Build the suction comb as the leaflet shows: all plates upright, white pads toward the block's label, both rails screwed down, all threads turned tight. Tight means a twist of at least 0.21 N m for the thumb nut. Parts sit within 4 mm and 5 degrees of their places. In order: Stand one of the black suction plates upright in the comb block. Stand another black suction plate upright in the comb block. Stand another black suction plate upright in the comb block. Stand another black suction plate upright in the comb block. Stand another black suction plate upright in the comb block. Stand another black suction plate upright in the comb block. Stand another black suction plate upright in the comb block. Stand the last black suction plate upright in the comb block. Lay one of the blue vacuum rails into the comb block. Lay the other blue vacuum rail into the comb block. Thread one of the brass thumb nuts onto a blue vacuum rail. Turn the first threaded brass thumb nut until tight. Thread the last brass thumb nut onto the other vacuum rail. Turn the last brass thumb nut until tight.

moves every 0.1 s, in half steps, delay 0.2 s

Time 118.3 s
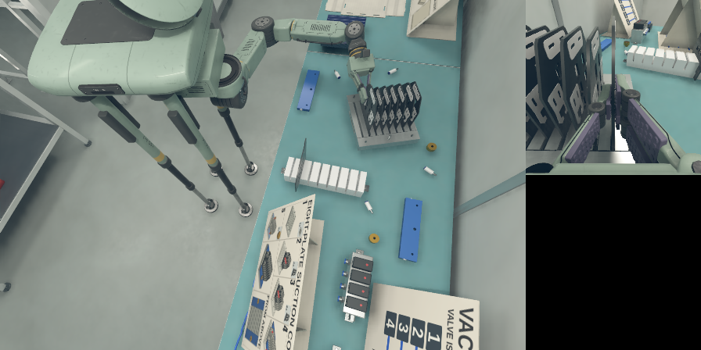C567 R566713409508526404400499491002e475707495

R500508500
R500506500
R500504500
hold
R498502501
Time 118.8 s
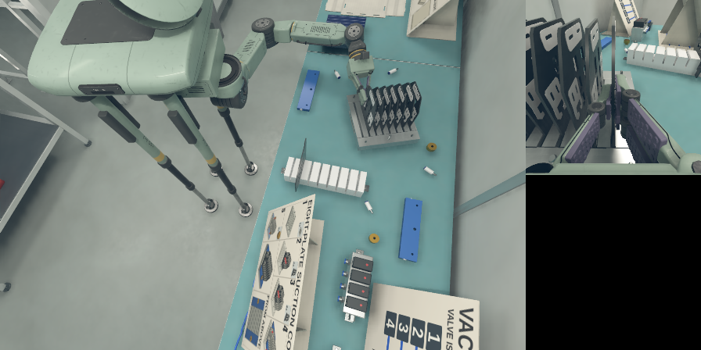C567 R566715409508526404400499491002e475708495

Re496494501
hold
hold
R500500500500500500514
R500500500500500500504
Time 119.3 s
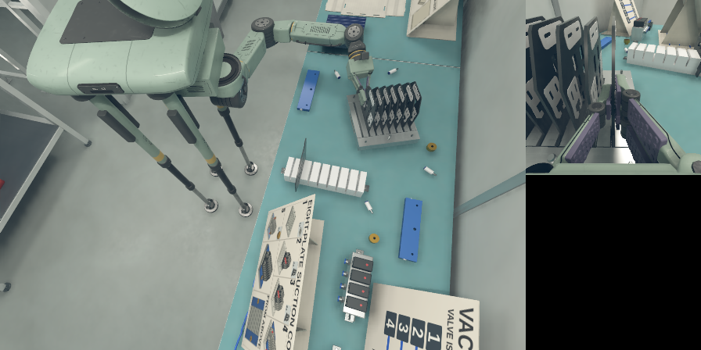C567 R566716409508525404400500491002e475707495

hold
hold
hold
hold
R501490502
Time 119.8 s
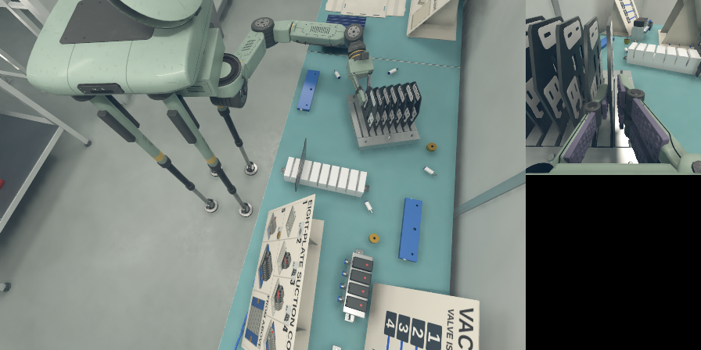C567 R566716409508526404400500491010e475707495

R499480504
R500468506
R500460506
R501450508
R500442511
R498440513e499464504
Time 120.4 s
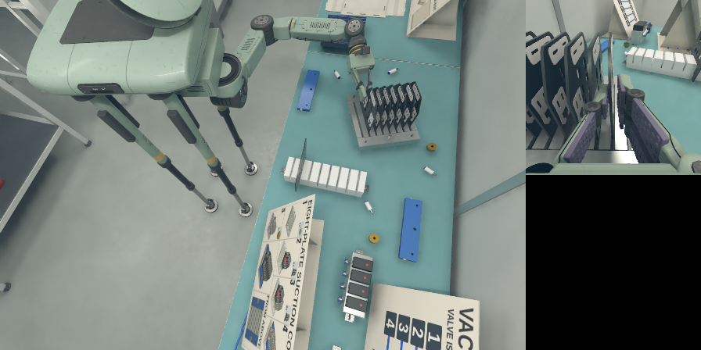C567 R566711410508526404400500491010e475704495

R495436510
R491434499506502500500
R484436484514502497500
R472448463522504497500
R465462449531506498506
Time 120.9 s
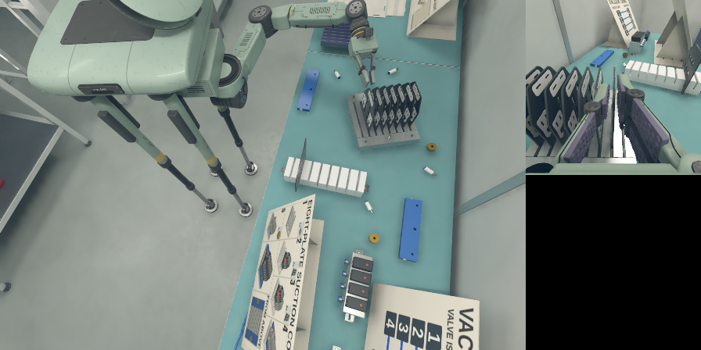C567 R565695412508526404400500491010e475694496

R460476440535508496500e504400486
R459486438537508496500
R455494439537506496500
R452500441537506496500
R449504439537508496500e510432469
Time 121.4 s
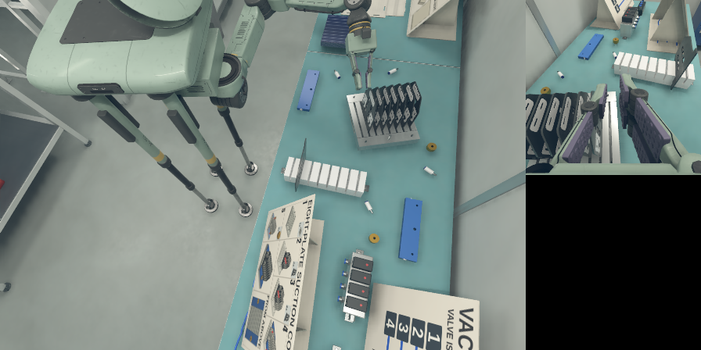C567 R556684399504553415400505498016e476671493

R448506442537508496500e525454470
R447508444537506496500e534466469
R445506445537506496500e540466463
R447508446535508498500e546470456
R450510448537508498500e554470449
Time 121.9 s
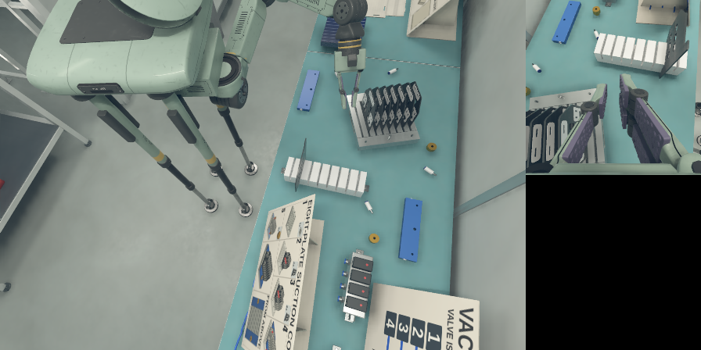C567 R542685383502578438400508506016e480654486

R451510449537506496500e561470443
R445508447537506496500e563470431
R445506445535508496500e565470420
R445506445537508496500e568472409
R445504447537506496500e567474396
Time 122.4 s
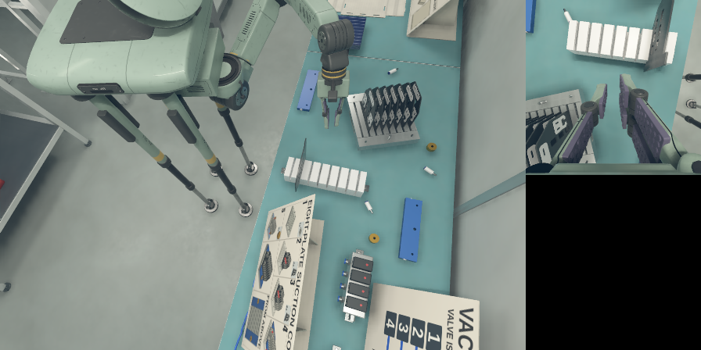C567 R528687369502595468401507515016e495646471

R448504448537506498500e560480388
R451504449537508498500e555482379
R450508448537508496500e550490370
R450512448535506496500e545498368
R454518453533506497500e537512375
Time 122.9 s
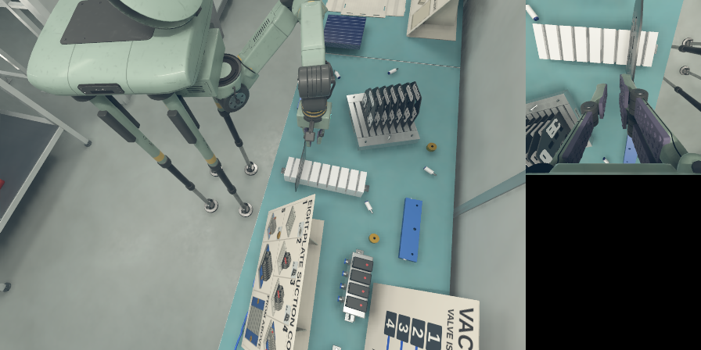C567 R515688356504600498403504522016e512639443

R469526466522504497500e535528407
R484536484510502499500e532542451
R495536498
R498534501
R498532501
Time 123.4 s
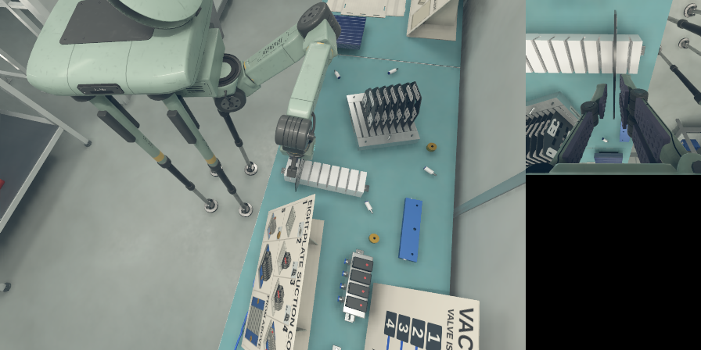C567 R505693344507597525404500528016e522644416

R499534498
R500530500500502500500
R500522500
R499514498
R500510500
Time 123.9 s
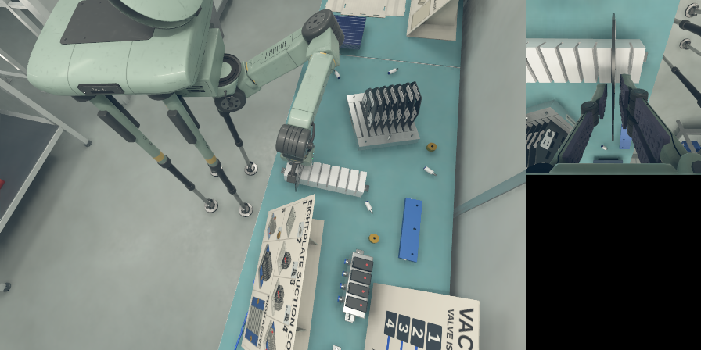C567 R504703344507597525404500528016e524648416

R500506500
hold
hold
hold
R500500500500500500484
hold
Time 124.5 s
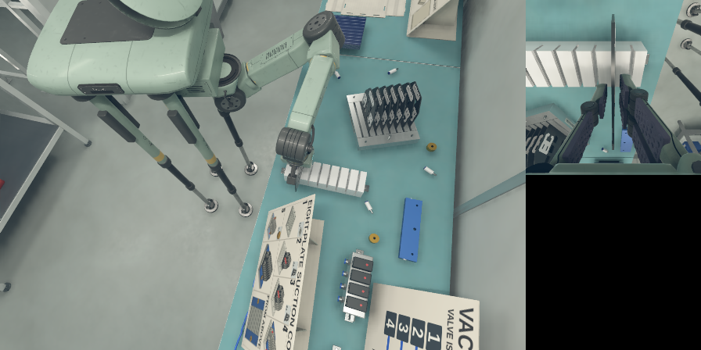C567 R504705344507597525404500528016e525649416

hold
hold
hold
hold
hold
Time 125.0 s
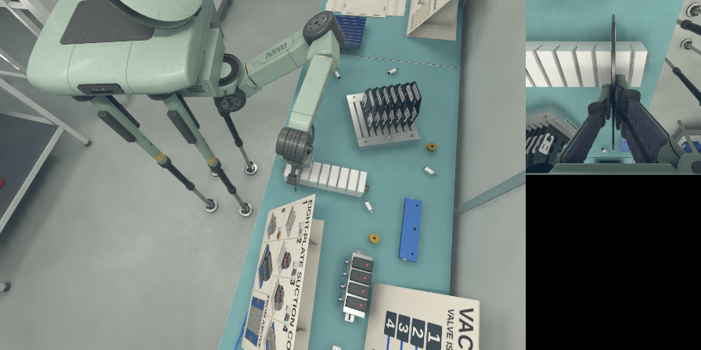C567 R504705344507597525404500528003e525649416

hold
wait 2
R500494500
R500488500
R501480502
R503472501
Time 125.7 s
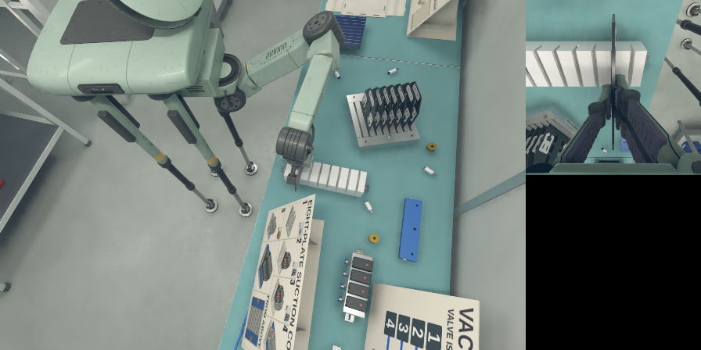C567 R504705344507597525404500528002e525648416

R502466499
R502462499
R507462508496498501500
R515468520491496503500
R527478539480494505500
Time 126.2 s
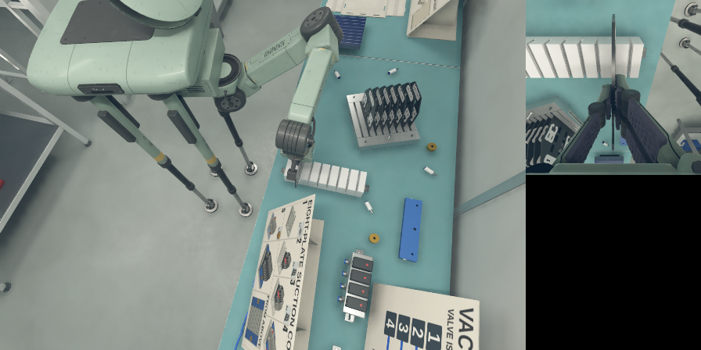C567 R505696344507597524404500528002e523646416

R536490553471492508500
R541496556467492509500
R543500551467492509500
R542502547465492508500
R539504546465492508500e475572604
